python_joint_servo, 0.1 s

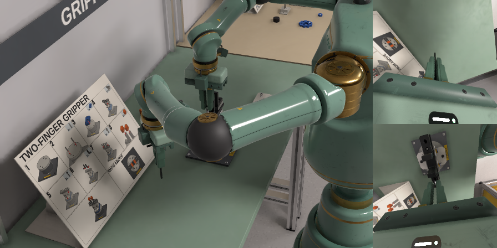R joints 98 1 -100 84 -115 97 -37, 427 59 1042, 0 0 -100, -100 0 0, 9. L joints 96 57 -101 102 117 -95 -59, 463 307 1015, 0 0 -100, -73 68 0, 4. Torso joints 398. Base. Camera -87 1283 1923, 35 -74 -58, -92 -39 -6
right.servo_j([1.712, 0.021, -1.737, 1.469, -2.005, 1.696, -0.653])
right.gripper.move(0.009)
left.servo_j([1.668, 0.993, -1.770, 1.786, 2.040, -1.663, -1.025])
left.gripper.move(0.004)
torso.move(0.398)
base.move(0.000, 0.000, 0.000)

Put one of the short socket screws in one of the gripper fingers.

right.servo_j([1.709, 0.024, -1.738, 1.473, -2.006, 1.694, -0.651])
right.gripper.move(0.000)
left.gripper.move(0.000)
